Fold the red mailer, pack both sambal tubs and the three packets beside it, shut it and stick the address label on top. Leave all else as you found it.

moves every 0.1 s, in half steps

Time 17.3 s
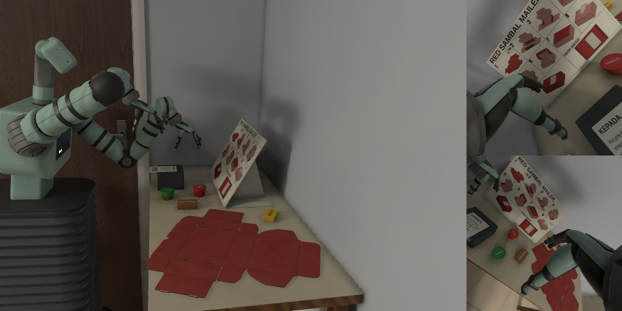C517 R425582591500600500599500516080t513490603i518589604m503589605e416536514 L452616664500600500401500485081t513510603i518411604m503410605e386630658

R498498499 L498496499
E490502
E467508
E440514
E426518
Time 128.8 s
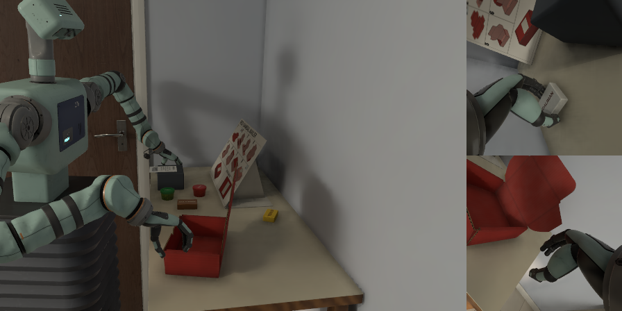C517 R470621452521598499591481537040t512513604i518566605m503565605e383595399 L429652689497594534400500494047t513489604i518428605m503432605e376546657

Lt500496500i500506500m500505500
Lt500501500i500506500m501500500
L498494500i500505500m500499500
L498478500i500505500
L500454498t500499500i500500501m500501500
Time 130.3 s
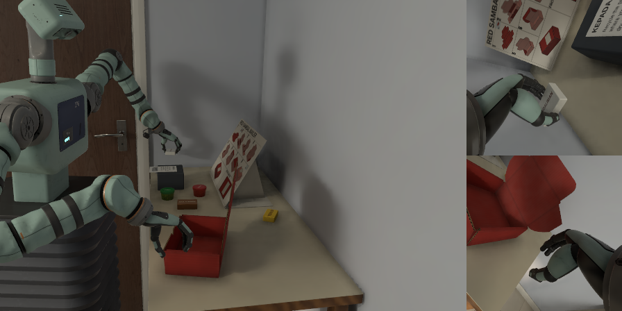C517 R470621452520598499591481537040t512513604i518566605m503565605e383595399 L429628689497594534400499494039t513486604i518435605m503434605e375524652

L498496498
L500496490
L508496448500502498500
L518494404500504498500
L520494386
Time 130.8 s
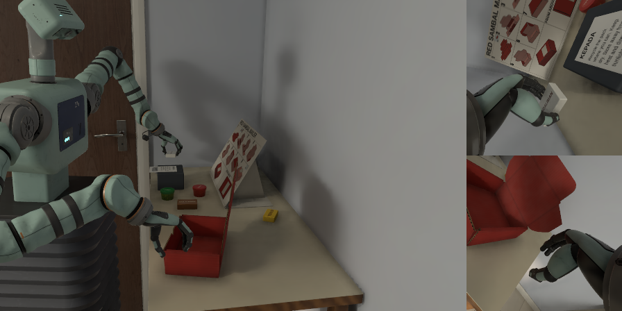C517 R470621452521598499591481537040t512513604i518566605m503565605e383595399 L432628675499594534400500495039t513486604i518435605m503434605e377522650

L520496382500504502500
L522496382
L524494382498504500500
L524496380
L524498380500502500500
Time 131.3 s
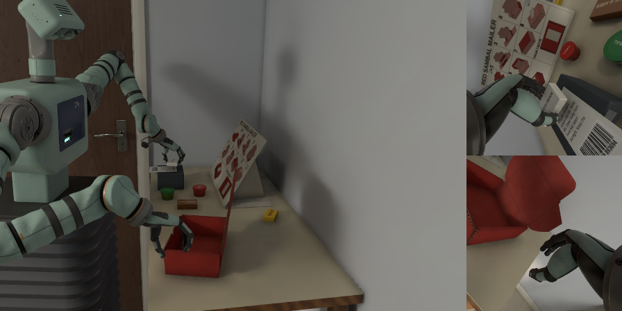C517 R470621452520598499591481537040t512513604i518566605m503565605e383595399 L440627642499594535400500498039t513486604i518435605m503434605e378526652

L524496380500504500500
L524494380e508620524
L526496382498504498500e528632510
L526498382
L526498382500504500500
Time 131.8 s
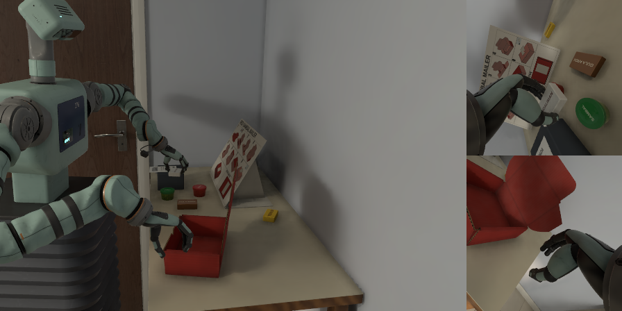C517 R470621452521598499591481537040t512513604i518566605m503565605e383595399 L447627610500594534400500501039t512486604i518435605m503434605e383560656

L528498382
L526500384500504500500
L520500384500504498500e580610416
L520498384500504498500e576596400
L522494384500504500500t503479496i499514498e572584390
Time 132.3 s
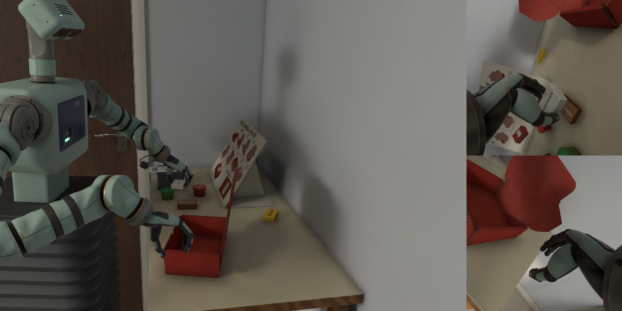C517 R470621452520598499591481537040t512513604i518566605m503565605e383595399 L454628581501594534400500504039t512486604i518435605m503434605e404594637

L522500384500504500500e564572384
L524504384500504498500e554558380
L524500384500504498500e546542382
L524498384e542526384
L522498386498504498500e540510388
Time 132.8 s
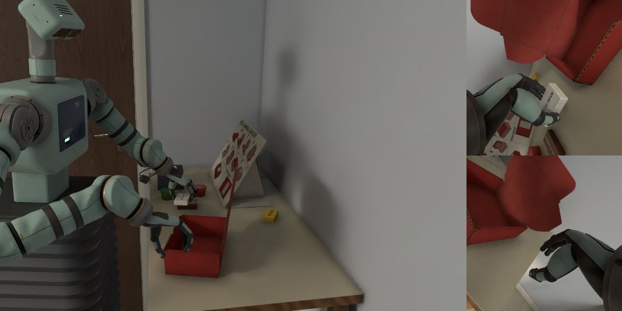C517 R470621452520598499591481537040t512513604i518566605m503565605e383595399 L463628545502594535400499508039t514487605i518435605m503435605e420609604

L520498386e538496394
L520498384498504500500t500479495m501507499e540482398
L522498384498504500500e540470400
L524496386498504498500e540458404
L524494396498504498500e536452414
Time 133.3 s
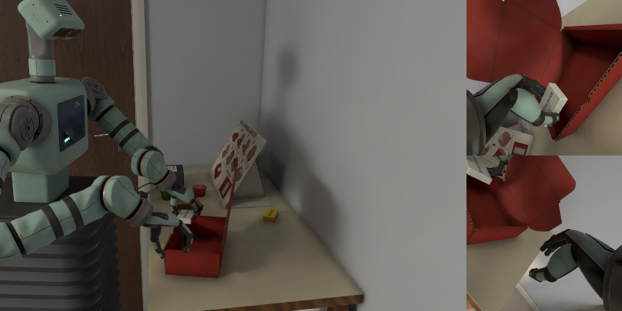C517 R470621452520598499591481537040t512513604i518566605m503565605e383595399 L470628513503593535401499511039t513486604i518435605m504434605e430604574

L516496438
hold
L500498504
hold
L500498496498502500500
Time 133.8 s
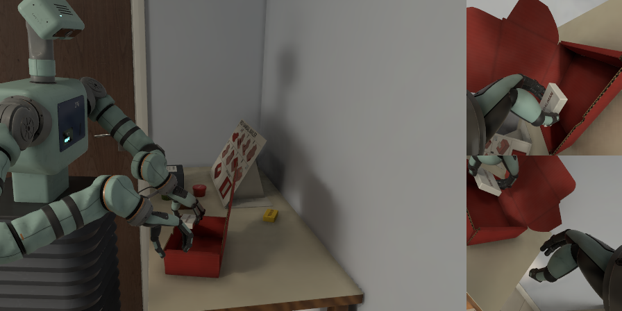C517 R470621452521598499591481537040t512513604i518566605m503565605e383595399 L472628508504594534401500512039t513486604i518435605m504434605e433600568

L510496452e516464458
L518504412500502500500e532424426
L512544434e532428444
L502582478e518458478
L500586502e508478488
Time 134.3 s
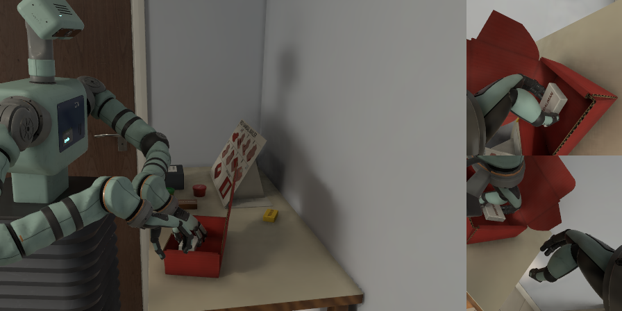C517 R470621451520598500591481537040t512513604i518566605m503565605e383595399 L475641494505593535401500513039t513486604i518435605m504434605e439587556

L498570506e502484484
L496548504e498494486
L496526500t501484497i499510498m500506499
L496510500t500495500i500504500m500502500
Lt500501500i500499500m500499500
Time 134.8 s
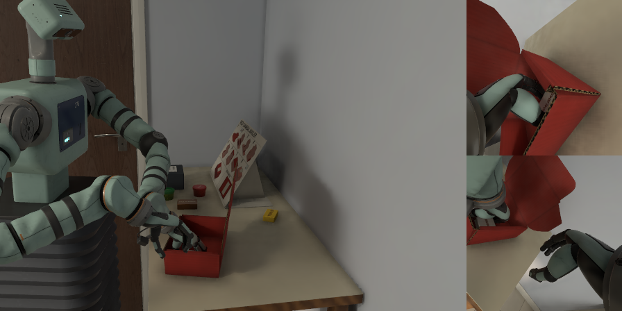C517 R470621452520598499591481537040t512513604i518566605m503565605e383595399 L474651494504594534401500513040t513487605i518435605m504434606e438585553

Lt500501500i500499500
Lt500501500i500498500m500498500
Lt500502500i500498500m500497500
Lt500506500i500494500m500494500
Lt500506500i500494500m500494500
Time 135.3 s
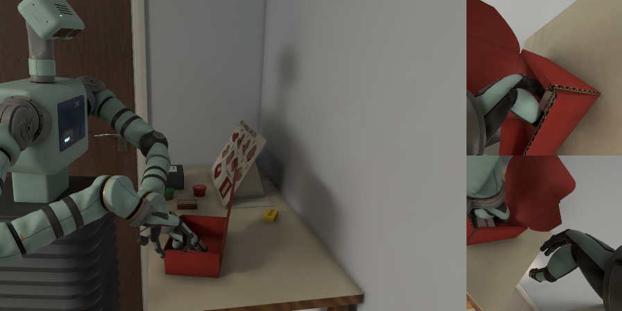C517 R470621452520598499591481537040t512513604i518566605m503565605e383595399 L474651494504594534401500513050t513492605i518430606m504429606e438586554

Lm500496500
Lt500502500
L498492502
L498462502e514480506
L498428504t500503500i500497500m500496500e528454510
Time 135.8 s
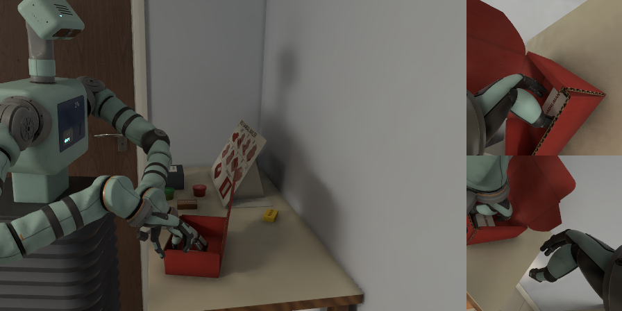C517 R470621452520598499591481537040t512513604i518566605m503565605e383595399 L474645494504594534401500513056t513495605i518426606m504427606e440584554

L496402510t500509500i500491500m500491500e534444518
L496394522498504502500t500511500i500489500m500489500e536448536
L494424560492522510500
L492460598486540518500
L488482622482546522500
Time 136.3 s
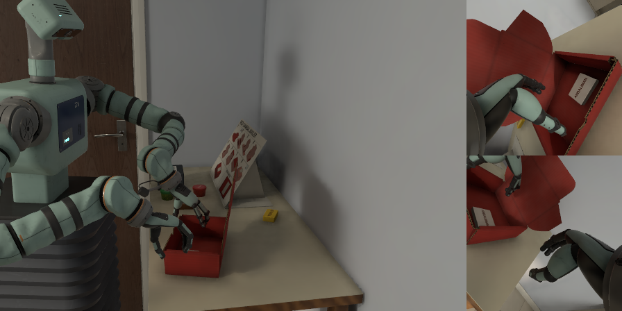C517 R470621452521598500591481537040t512513604i518566605m503565605e383595399 L473627509503597525406494534079t512506605i518415606m504415606e449573576

L486492628482548522500
L488498628482548522500
L490500626482548522500
L492498626482548522500
L492498628482548522500
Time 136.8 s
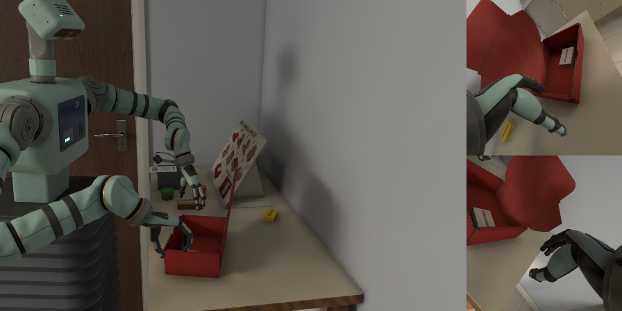C517 R470621452521598499591481537040t512513604i518566605m503565605e383595399 L469627543491599509433487573079t512506605i518415606m504415606e437570622

L492502628480548522500
L492506626480548522500
L494512624480548522500
L494516622480546522500
L494520616482544520500
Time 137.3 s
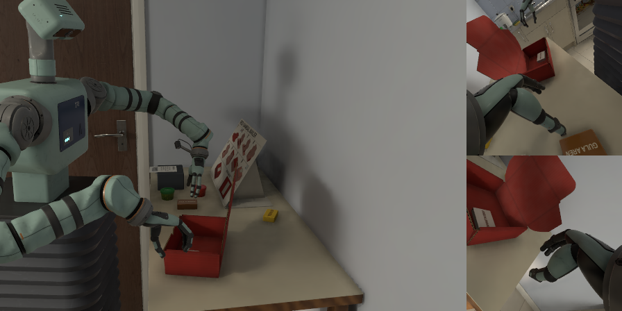C517 R470621452521598499591481537040t512513604i518566605m503565605e383595399 L466631576474596499473494596079t512506605i518415606m504415606e420565641

L496518602484540518500
R498498500 L496512570488526512500
L496506536494514506500
L496502514
hold
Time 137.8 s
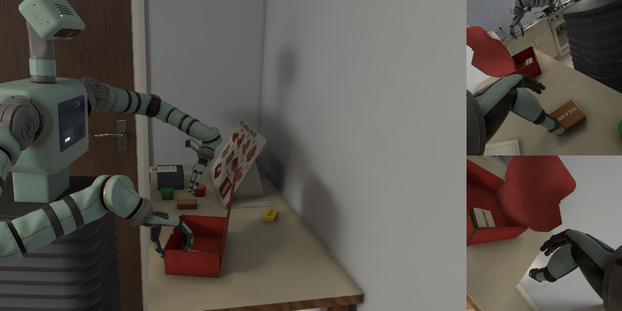C517 R470621452520598499591481537040t512513604i518566605m503565605e383595399 L465633589466594497490500600079t512506605i518415606m504415606e418568642

hold
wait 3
L498498502
hold
hold
hold
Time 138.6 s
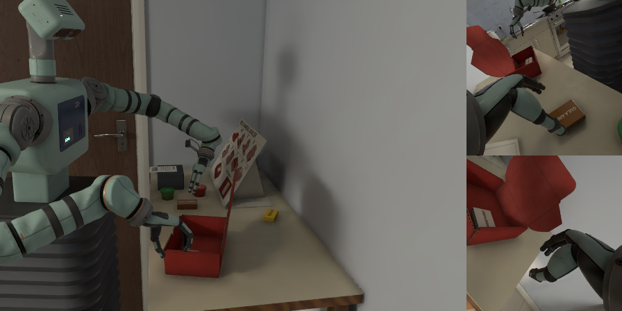C517 R470621452520598499591481537040t512513604i518566605m503565605e383595399 L465633589466594497490500600079t512506605i518415606m504415606e418568642

L480528508500496500500
L466560516500494500500
L476566512500496500500
L492560504t500498500i500501500m500502500
L500546500t500495500i500503500m500504500
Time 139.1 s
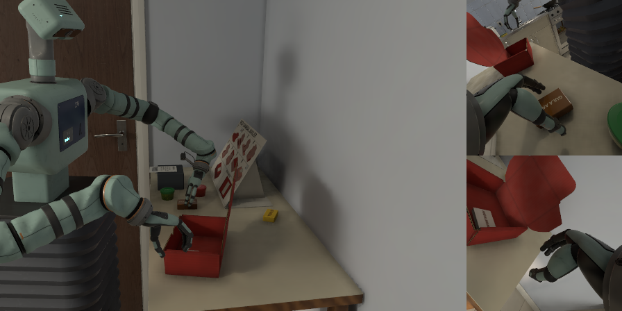C517 R470621452521598499591481537040t512513604i518566605m503565605e383595399 L461649591466594496487500599077t513505605i518416606m504416606e415575641

L500530498
L498514498t500496500i500503500m500504500
Li500503500
Lt500496500
Lt500489501i500506501m500504500
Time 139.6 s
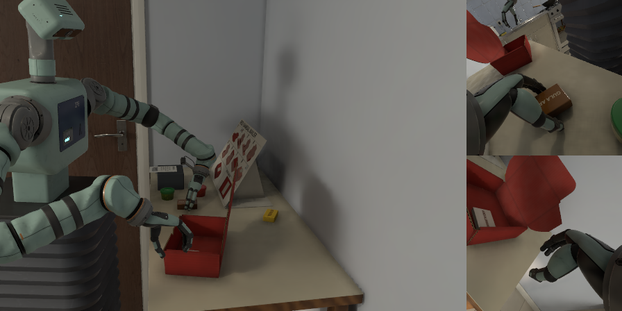C517 R470621452521598499591481537040t512513604i518566605m503565605e383595399 L461651591466594496487500599067t513499605i518421606m504419605e415578640

L498498502t501483500i500509501m500507500
Lt501480499i500512500m500509499
Lt501484498i500511499m499508499
Lt501485497i500513498m499510499
Lt501484496i500515497m500510499
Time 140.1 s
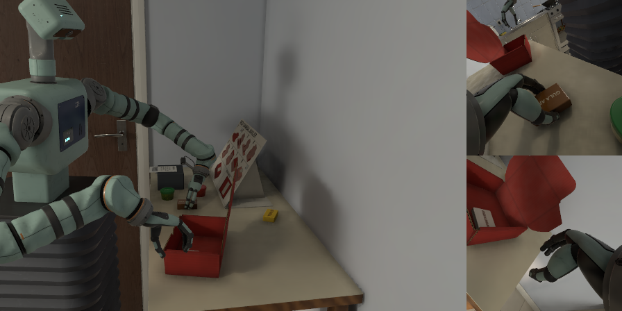C517 R470621452520598499591481537040t512513604i518566605m503565605e383595399 L461652591466594496487500599044t513485605i518429606m503428604e415578640

L498494500t501483496i499516498m500510500
L498476500t501481496
L498452500
L498430500t501480495i500513498
L496416500
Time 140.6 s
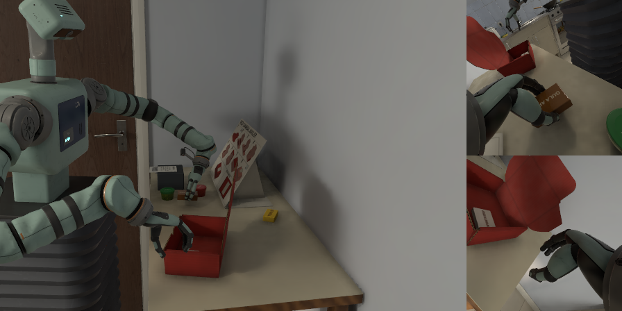C517 R470621452520598499591481537040t512513604i518566605m503565605e383595399 L461640591467594496487500599043t513486605i517431605m503431605e414573643

L496420500e498450516
L498432500
L498454500
L498476500
L498490500
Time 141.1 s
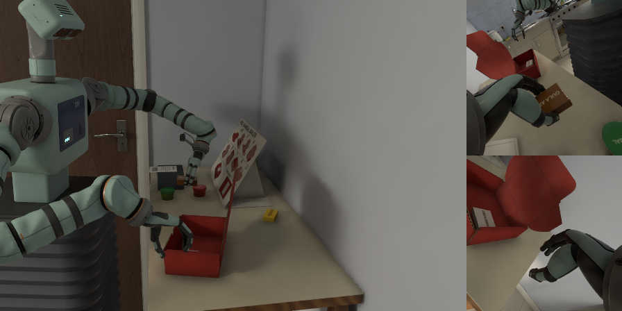C517 R470621452520598499591481537040t512513604i518566605m503565605e383595399 L461628591467594496487500599043t513486604i518431605m503431605e413563646

hold
hold
L506498454500476500500
L516498408500452500500
L518496390500442500500
L518496388500442500500
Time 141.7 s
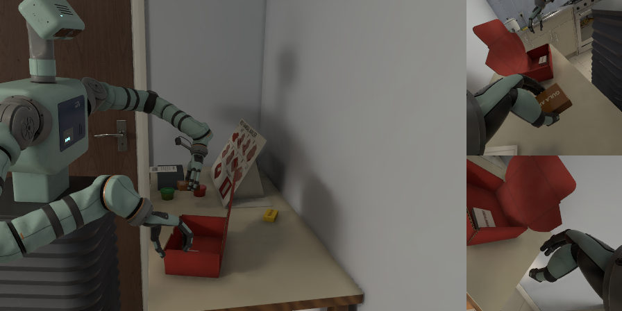C517 R470621452520598499591481537040t512513604i518566605m503565605e383595399 L464628576468594487460499592043t513486604i518431605m503430605e415565644

L516496390500442498500
L514496392498442498500
L512496388498442498500
L512496386498442498500
L516496384498442496500
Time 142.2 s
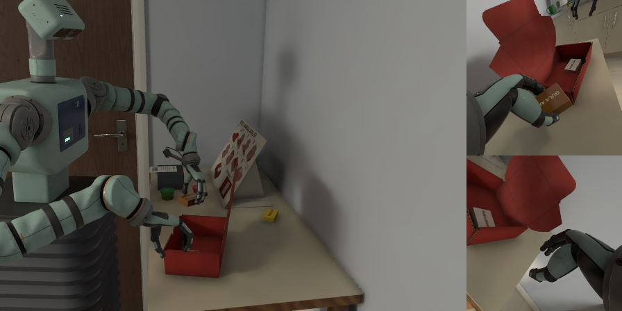C517 R470621452520598499591481537040t512513604i518566605m503565605e383595399 L469629545478594474419497558043t513486604i518431605m503430605e427568634

L518496384498442496500
L516492382498440496500
L514498388498444496500
L506538430498464496500
L500580474
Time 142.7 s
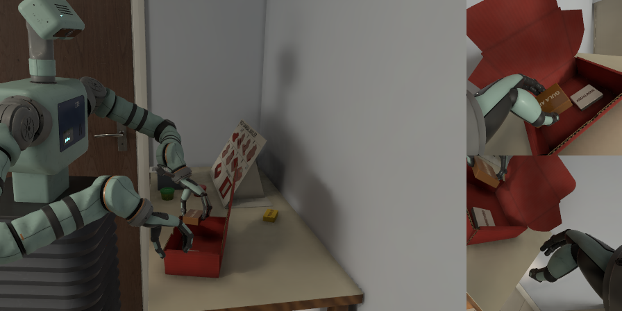C517 R470621452520598499591481537040t512513604i518566605m503565605e383595399 L475632517494594466401499514043t513486604i518431605m503430606e436588609

L496588498e478542482
L496574504
L498550504
L498528502t501485497i499510499m500506498
L496512502t500495500i500503500m500502500
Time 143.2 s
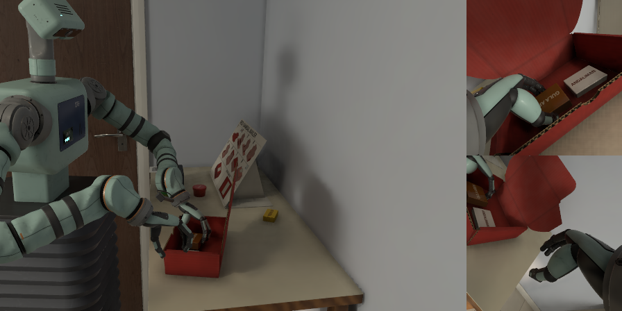C517 R470621452520598499591481537040t512513604i518566605m503565605e383595399 L475650517495594466401500514043t513486604i518431605m503430605e431597606

Lt500501500i500499500m500499500
Lt500501500i500499500m500498500
Lt500501500i500498500m500498500
Lt500502500i500497500m500497500
L500496502t500507500i500494500m500495500
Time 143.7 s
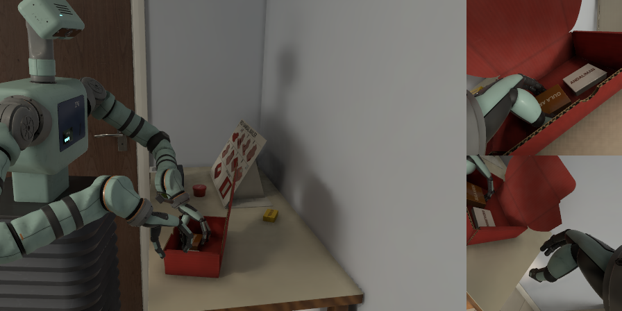C517 R470621452520598499591481537040t512513604i518566605m503565605e383595399 L474651517495594466401500513048t513489604i518429605m503428605e431597606

Lt500508500
Lt500506500i500498500m500499500
hold
L498492502
L500462504i500501500
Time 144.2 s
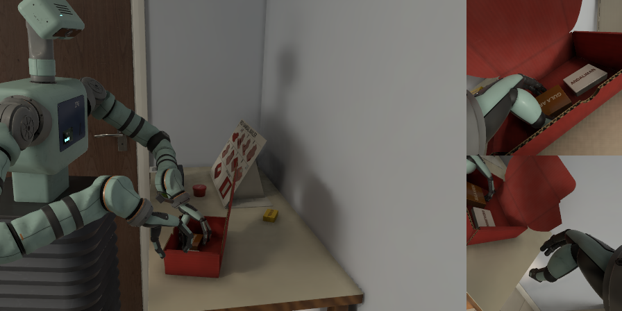C517 R470621452520598499591481537040t512513604i518566605m503565605e383595399 L474650517495594466401500513059t512496604i518425605m503425605e431597606

L500430506t500503500i500498500m500497500
L502406510502500500500t500507500i500494500m500493500e526452518
L504398522506502500500e530440524
L510426558518508496500e520436540
L516464594532514492500i500498500e506436558
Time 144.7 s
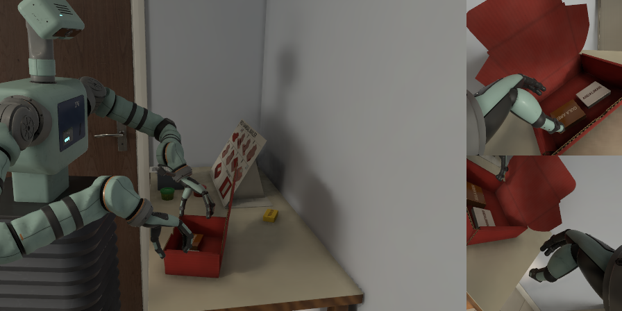C517 R470621452520598499591481537040t512513604i518566605m503565605e383595399 L476629524496596472401501516071t512503604i518419605m503419605e436584613

L520484608538516490500e496440558
L520492612540516490500e490446554
L520496614540516490500e484448554
L524496616538516490500
L538498606536514490500
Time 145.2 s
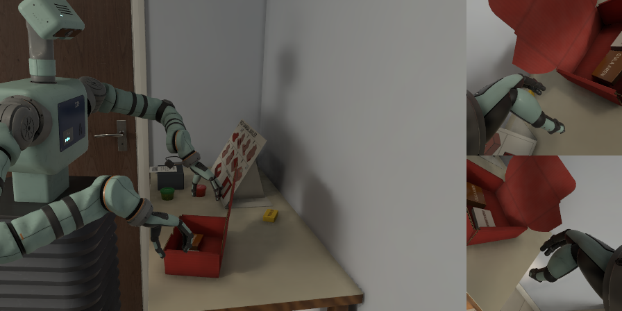C517 R470621452520598499591481537040t512513604i518566605m503565605e383595399 L482627556504600508405501531072t512503604i518418605m503419605e432570629

L558500588530514492500
L586502552516510498500
L608506518502506500500
L620506498496506500500
L620506494494506500500
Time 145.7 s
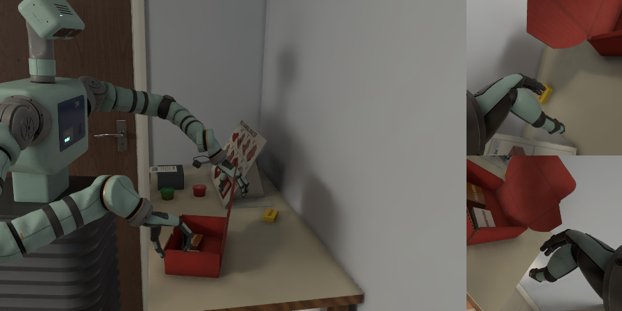C517 R470621452520598499591481537040t512513604i518566605m503565605e383595399 L507629569507598520408499540072t512503604i518418605m503419605e436566625

L612506494494504500500
L596504498496504500500
L560502500
L528500498498502498500
L508498498
